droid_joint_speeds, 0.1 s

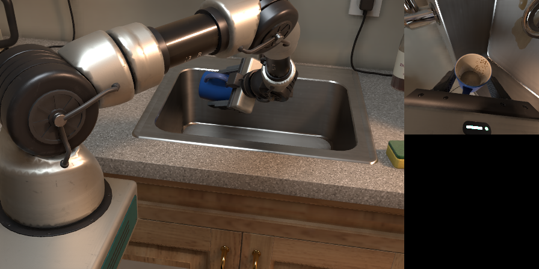R joints 46 77 31 69 58 39 -7, 733 -139 169, 69 56 -45, -63 18 -76, 78. Torso joints 279. Camera -523 -283 766, 85 12 -50, 16 -99 3

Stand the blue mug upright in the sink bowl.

[-0.22, -0.19, -0.16, 0.06, -0.34, -0.42, -0.50, 0.47, 0.000]
